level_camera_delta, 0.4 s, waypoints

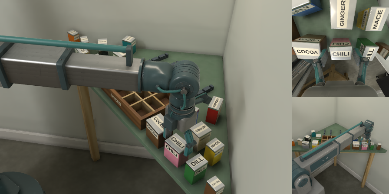R 92 640 527, 0 100 0, 64 0 -77, 72. Camera 711, 0 66 75, 100 0 0

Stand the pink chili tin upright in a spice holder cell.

R500506500
